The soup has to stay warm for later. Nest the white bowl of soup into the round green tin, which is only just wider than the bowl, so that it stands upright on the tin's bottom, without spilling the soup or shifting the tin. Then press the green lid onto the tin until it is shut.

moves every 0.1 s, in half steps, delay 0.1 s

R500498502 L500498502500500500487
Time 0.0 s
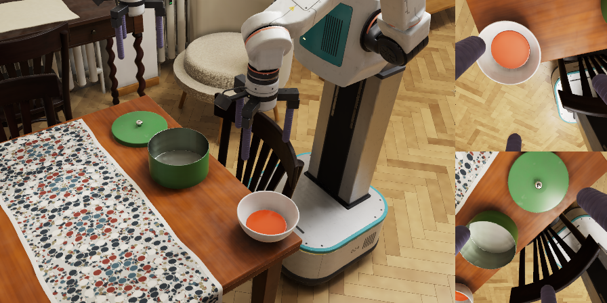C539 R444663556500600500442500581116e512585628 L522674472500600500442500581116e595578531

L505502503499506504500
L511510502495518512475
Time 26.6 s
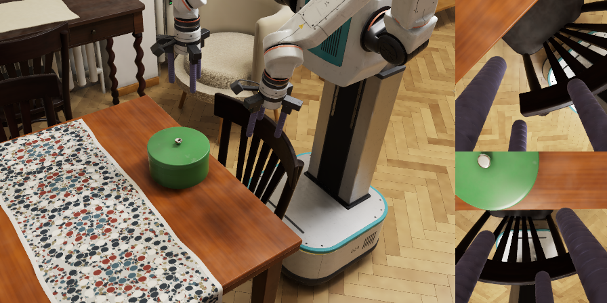C539 R480682544500600500401500514070e516582629 L530698516490599514490485598070e610574530

done
